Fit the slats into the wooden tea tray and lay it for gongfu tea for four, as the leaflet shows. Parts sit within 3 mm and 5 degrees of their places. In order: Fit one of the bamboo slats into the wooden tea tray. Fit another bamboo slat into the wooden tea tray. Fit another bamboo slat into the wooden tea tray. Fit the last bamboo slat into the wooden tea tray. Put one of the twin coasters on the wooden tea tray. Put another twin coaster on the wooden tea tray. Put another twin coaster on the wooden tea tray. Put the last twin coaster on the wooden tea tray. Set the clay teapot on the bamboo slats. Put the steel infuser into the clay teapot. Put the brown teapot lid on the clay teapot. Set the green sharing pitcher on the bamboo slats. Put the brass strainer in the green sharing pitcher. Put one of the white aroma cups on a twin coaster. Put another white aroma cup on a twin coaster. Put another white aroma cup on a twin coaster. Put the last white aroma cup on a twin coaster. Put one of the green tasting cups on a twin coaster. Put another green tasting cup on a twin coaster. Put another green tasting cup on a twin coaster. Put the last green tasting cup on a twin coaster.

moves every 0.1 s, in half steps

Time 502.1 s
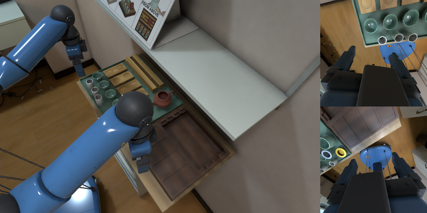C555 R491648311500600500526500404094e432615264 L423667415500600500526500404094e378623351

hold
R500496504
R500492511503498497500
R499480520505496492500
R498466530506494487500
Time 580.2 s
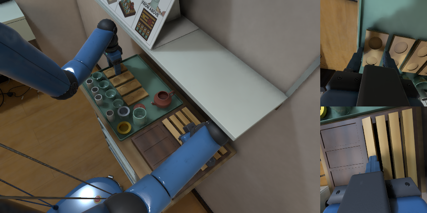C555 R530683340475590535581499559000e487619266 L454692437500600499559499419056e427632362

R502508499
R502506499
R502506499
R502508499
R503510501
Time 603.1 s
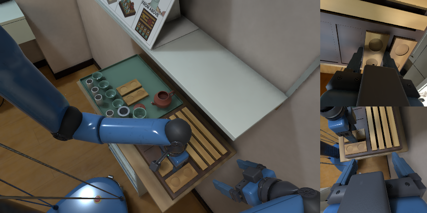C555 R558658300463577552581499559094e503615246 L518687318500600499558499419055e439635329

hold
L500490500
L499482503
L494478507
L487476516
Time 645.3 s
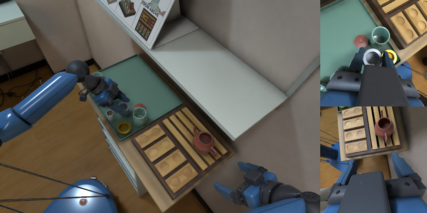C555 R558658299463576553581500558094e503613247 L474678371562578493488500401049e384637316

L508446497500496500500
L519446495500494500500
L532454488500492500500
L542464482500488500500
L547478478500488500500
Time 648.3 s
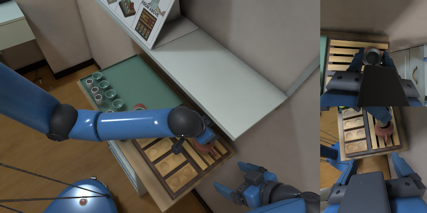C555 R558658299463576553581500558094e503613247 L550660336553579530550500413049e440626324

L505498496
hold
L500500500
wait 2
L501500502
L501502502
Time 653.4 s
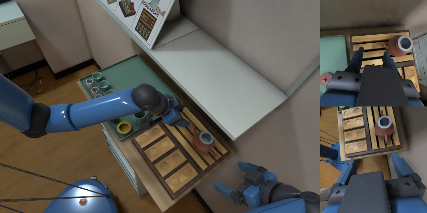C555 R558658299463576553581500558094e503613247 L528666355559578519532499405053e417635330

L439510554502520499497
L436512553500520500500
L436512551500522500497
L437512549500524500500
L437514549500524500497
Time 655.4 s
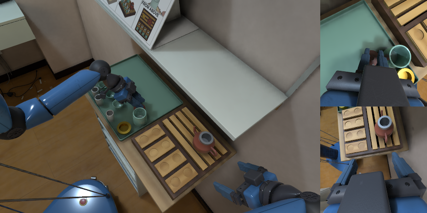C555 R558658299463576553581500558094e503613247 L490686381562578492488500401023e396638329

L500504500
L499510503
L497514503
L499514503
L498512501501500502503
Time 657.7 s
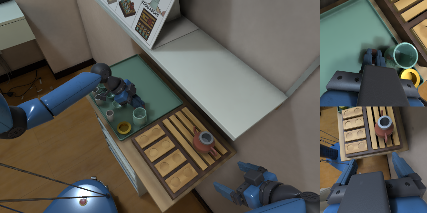C555 R558658299463576553581500558094e503613247 L489690382562578492488500401013e397638330

hold
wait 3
L499492503
L500484504
L504474505
L507464506500498500500
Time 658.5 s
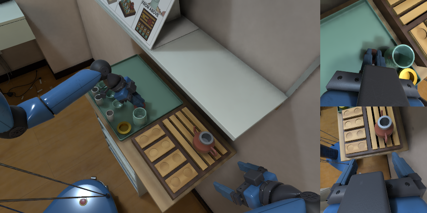C555 R558658299463576553581500558094e503613247 L490686383562578492488500401013e397638330

L512448509500496500500
L519438510500494500500
L527442503500490500500
L534456489500488500500
L547472472500486500500
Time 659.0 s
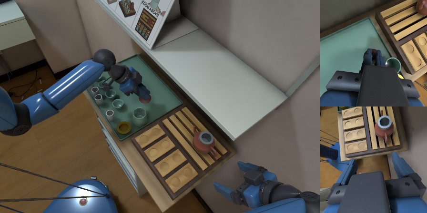C555 R558658299463576553581500558094e503613247 L497672382562579498497500400013e400638332

L557484458499484498500
L555486452501484497500
L550484452502484499500
L549484454500484500500
L552486455500484500500
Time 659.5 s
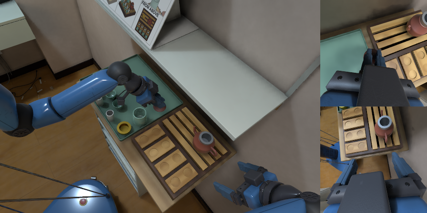C555 R558658299463576553581500558094e503613247 L512668370562578508513501401013e404637332

L554486455500484500500
L553484453499484498500
L554482450499484498500
L552484449500484500500
L550486450500484500500
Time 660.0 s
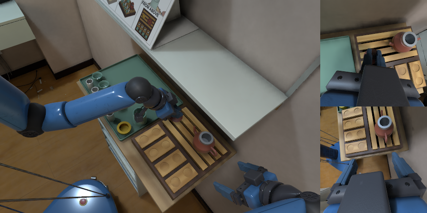C555 R558658299463576553581500558094e503613247 L527664356560578518528501404013e414636331

L550490452500484500500
L552488451500484500500
L553484453500484500500
L553484453500484500500
L556486454500486500500
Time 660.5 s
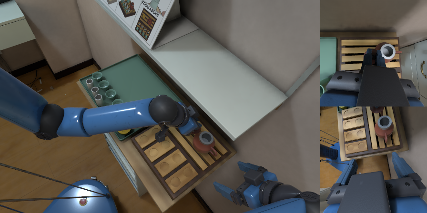C555 R558658299463576553581500558094e503613247 L542661343556578528543501410013e429631327

L550494462500488500500
L539500473500488500500
L527502481500492500500
L517502489499494498500
L512504493
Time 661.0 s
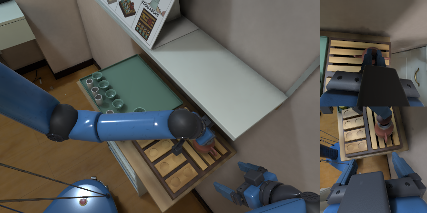C555 R558658299463576553581500558094e503613247 L551662337554578532551501414013e440626324

L509502495500498500500
L503500497
hold
L500500500
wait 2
L498502501
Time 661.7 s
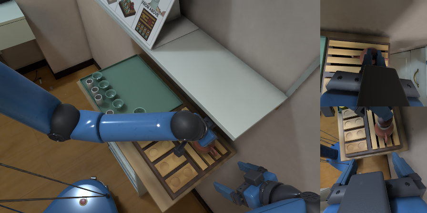C555 R558658299463576553581500558094e503613247 L552662337553578533551501414013e441625323

L498504501
L498506501
L498508501
L498508501
L499508498498500501500
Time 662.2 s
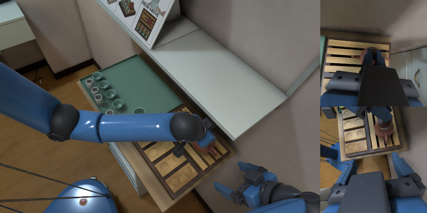C555 R558658299463576553581500558094e503613247 L551664337553578533551501414013e441625323

L499506498
L499504498
hold
L500502500
L500502500
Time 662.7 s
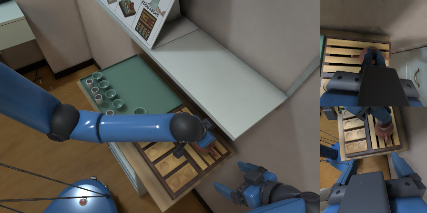C555 R558658299463576553581500558094e503613247 L551665336553578532551500414013e441625323

hold
L500502500500500500511
hold
hold
hold
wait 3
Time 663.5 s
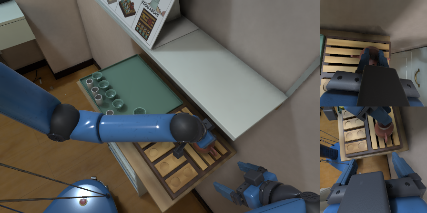C555 R558658299463576553581500558094e503613247 L551665336553578532551500414024e441625323

hold
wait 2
L499492498
L496486500
L488480502
L477480508500498500540
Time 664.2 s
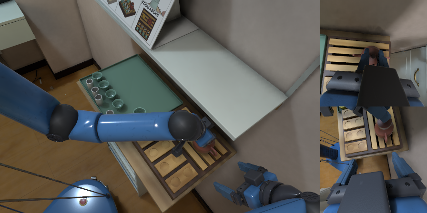C555 R558658299462576553581500558094e503613247 L550662337553579532552500414024e440625323

L458490520500498500540
L438502529500498500540
L428508535500496500540
L426510536500496500535
L428510535500496500500
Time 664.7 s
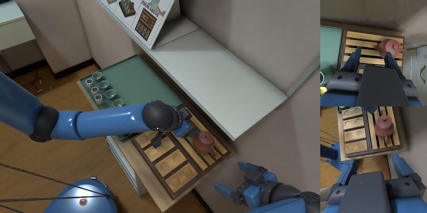C555 R558658299462576553581500558094e503613247 L532663345552579533554500416064e425633326

L428508535
L428506537500496500500
L428506537
L428506535500496500500
L428506535
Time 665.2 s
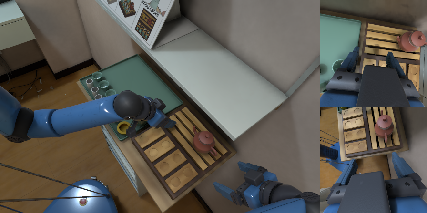C555 R558658299462576553581500558094e503613247 L512665355551578535556499417073e406637328

L428506537502496499500
L429506539502496499500
L428510537500496500500
L433516533
L446534526
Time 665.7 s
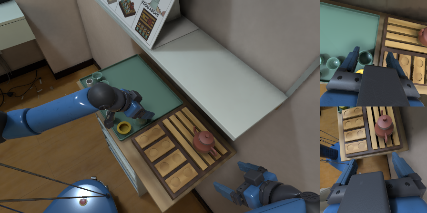C555 R558658299463576553581500558094e503613247 L493668365551578536558499419073e388638325

L460550519
L476554511
L491550505
L498544501
L499536498
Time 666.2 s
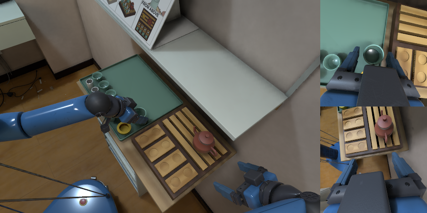C555 R558658299463576553581500558094e503613247 L488681367551578536559499419073e382637323

L499534498
L499534498
L500526500
L502518499
hold
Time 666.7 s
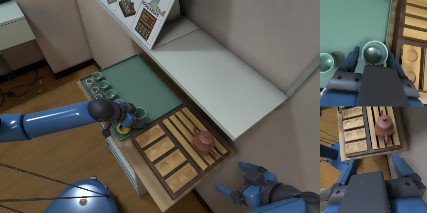C555 R558658299463576553581500558094e503613247 L489689367551578536559500419073e382637323

L500502500
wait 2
L500500500500500500497
hold
L500498500
hold
L500500500500500500497
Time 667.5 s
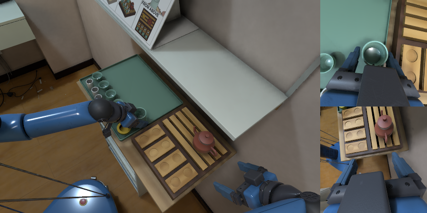C555 R558658299463576553581500558094e503613247 L489689367551578536559500419070e382637323

hold
L500500500500500500497
hold
L498498501500500500497
hold
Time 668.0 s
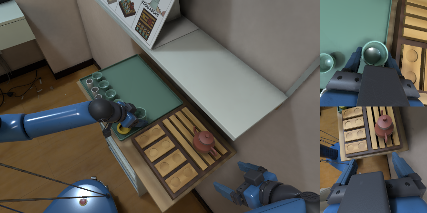C555 R558658299463576553581500558094e503613247 L489689367551578536559500419061e382637323

L499500498500500500497
hold
L500500500500500500497
hold
L500500500500500500497
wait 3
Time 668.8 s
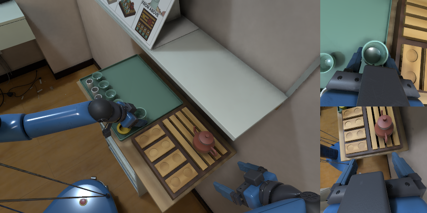C555 R558658299463576553581500558094e503613247 L489689367551578536559500419056e382637323

L500494500
L500486500
L501472502
L506462504
L519454506
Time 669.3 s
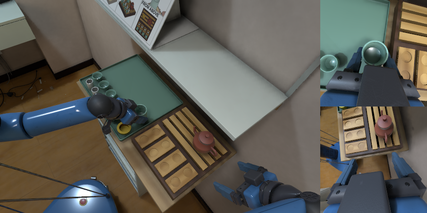C555 R558658299463576553581500558094e503613247 L490683367551578536559499419056e383637323

L536452504
L548464497
L557478492
L560490491
L562498490
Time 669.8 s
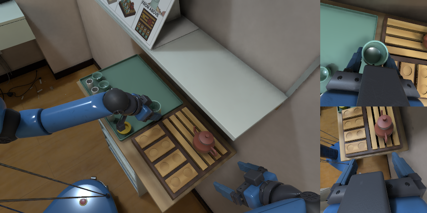C555 R558658299463576553581500558094e503613247 L504676366550578536559500419056e395638327

L564502489
L564502487
L565500487500500500500
L564498487
L559498487
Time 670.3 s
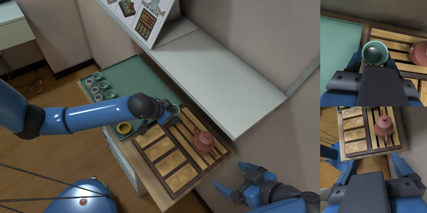C555 R558658299463576553581500558094e503613247 L522677363550578536559500419056e412636329

L553502487
L538502493
L522500496
L514500497
L512502498
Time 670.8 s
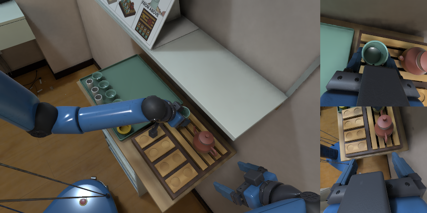C555 R558658299463576553581500558094e503613247 L531677361550578536559500419056e421634330

hold
hold
hold
L497502499
L497504499
L497504499
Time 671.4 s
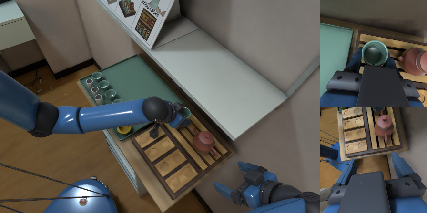C555 R558658299463576553581500558094e503613247 L531678361550578536559500419056e422633330

L496504501
L498506501
L499504498
L499502498
hold
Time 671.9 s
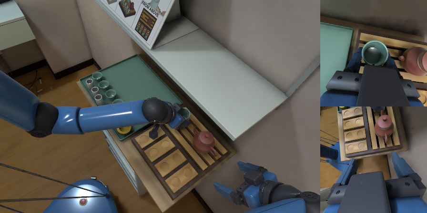C555 R558658299463576553581500558094e503613247 L531679361551578536559500419056e422634330

hold
L500504500499500503515
hold
L500504500500500500500
hold
L500500500
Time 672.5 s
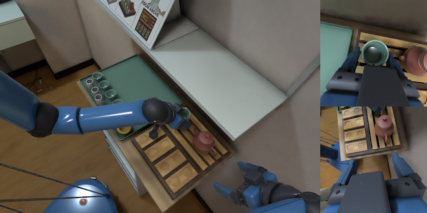C555 R558658299463576553581500558094e503613247 L531680361550579536559500419071e422634330

hold
hold
hold
hold
L495494498
